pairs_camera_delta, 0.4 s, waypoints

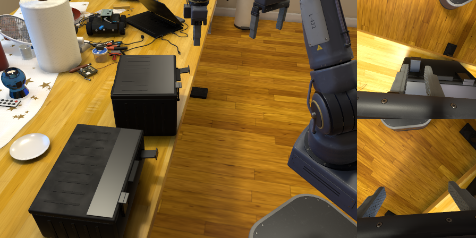R 284 -289 1024, -1 77 64, -83 36 -43, 110. L 60 -264 1048, -1 76 65, 2 65 -76, 27. Camera 728, 1 -76 -64

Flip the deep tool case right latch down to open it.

R: position x=+0 y=+0 z=+0 rotation rx=+0.0 ry=+0.0 rz=+0.0 | L: position x=+3 y=-13 z=-11 rotation rx=-0.3 ry=+0.0 rz=+0.0 grip=+69
